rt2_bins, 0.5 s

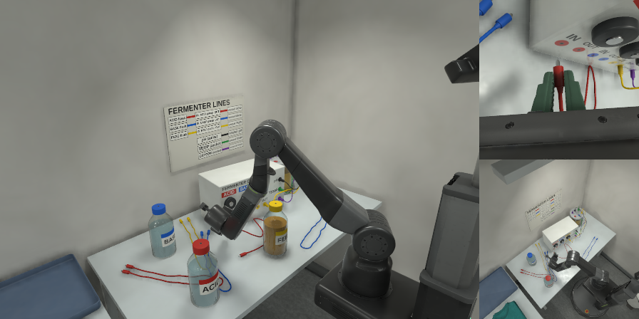R 616 121 863, 52 -62 -59, -3 -70 71, 12. Base. Camera -233 806 1537, 70 -63 -33, -68 -73 -3

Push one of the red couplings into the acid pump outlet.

0 134 82 112 130 112 128 255 128 128 128
